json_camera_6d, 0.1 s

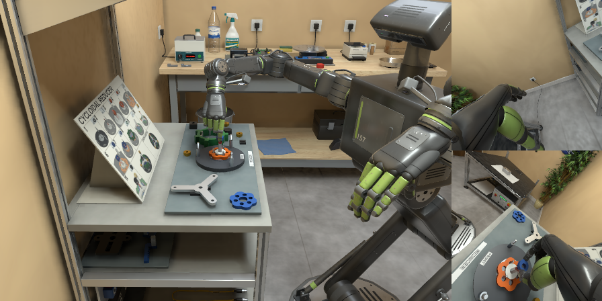R -20 -51 1195, -1 88 47, -2 47 -88, 10, tips 15 30 124, 16 64 125, 7 45 63, -10 43 55, -22 41 51. L 273 85 616, 0 89 46, 94 -16 31, 96, tips 15 12 123, 21 -106 124, 4 -106 125, -13 -107 122, -28 -104 102. Base. Camera 618, 1 -89 -46
{"right": {"position": [-0.020, -0.051, 1.195], "rotation": [1.000, 0.016, -0.012, -0.018, 0.468, -0.884], "gripper": 0.010, "thumb": [0.015, 0.030, 0.124], "index": [0.016, 0.064, 0.125], "middle": [0.007, 0.045, 0.063], "ring": [-0.010, 0.043, 0.055], "little": [-0.022, 0.041, 0.051]}, "left": {"position": [0.273, 0.085, 0.616], "rotation": [-0.344, -0.437, 0.831, 0.939, -0.156, 0.307], "gripper": 0.096, "thumb": [0.015, 0.012, 0.123], "index": [0.021, -0.106, 0.124], "middle": [0.004, -0.106, 0.125], "ring": [-0.013, -0.107, 0.122], "little": [-0.028, -0.104, 0.102]}, "base": [0.000, 0.000, 0.000]}

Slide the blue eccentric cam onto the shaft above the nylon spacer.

{"right": {"position": [-0.020, -0.054, 1.194], "rotation": [1.000, 0.016, -0.011, -0.018, 0.468, -0.884], "gripper": 0.000, "thumb": [0.016, 0.045, 0.119], "index": [0.017, 0.049, 0.120], "middle": [0.007, 0.045, 0.063], "ring": [-0.010, 0.044, 0.055], "little": [-0.021, 0.041, 0.051]}, "left": {"position": [0.274, 0.085, 0.616], "rotation": [-0.344, -0.437, 0.831, 0.939, -0.155, 0.307], "gripper": 0.096, "thumb": [0.015, 0.012, 0.123], "index": [0.021, -0.106, 0.124], "middle": [0.004, -0.106, 0.125], "ring": [-0.013, -0.107, 0.122], "little": [-0.028, -0.104, 0.102]}, "base": [0.000, 0.000, 0.000]}
